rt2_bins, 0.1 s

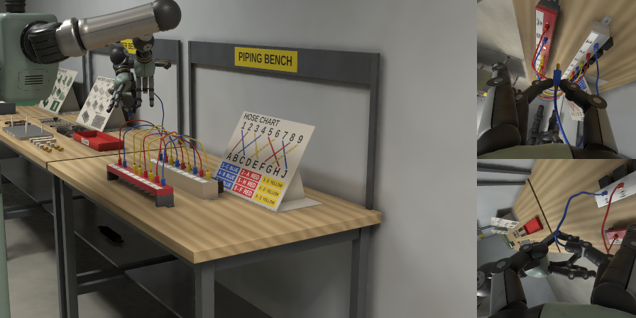R 538 23 353, 34 58 -74, -38 -63 -67, 24, tips 0 -21 129, 23 102 129, 0 20 130, -23 103 129. L 496 66 262, -12 -55 -83, 98 7 -19, 6, tips 0 13 144, 23 -84 143, 0 -11 145, -23 -78 145. Base. Camera -721 -2182 608, 60 77 -21, 79 -61 0

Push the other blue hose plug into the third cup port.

0 124 116 131 123 131 128 208 128 128 128 128 128 128 128 128 128 128 128 128 123 128 122 128 127 134 255 128 128 128 128 128 128 128 128 128 128 128 128 128 128 128
